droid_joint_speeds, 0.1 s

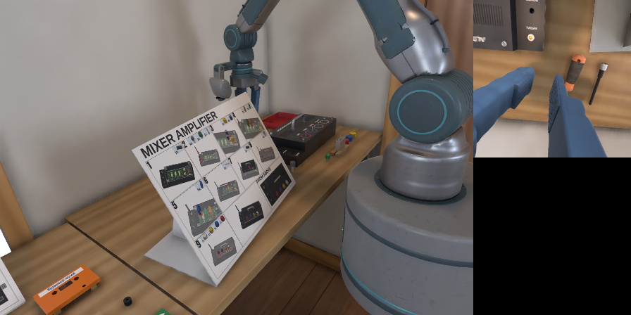R joints 10 29 103 0 48 0, 564 -91 952, 0 0 -100, 18 98 0, 25. Torso joints 160. Base. Camera -46 691 1282, 58 -69 -43, -78 -62 -7

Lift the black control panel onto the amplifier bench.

[0.41, -0.13, 0.06, -0.02, 0.07, -1.12, 0.72, 0.000, 0.000, 0.000, 0.00]
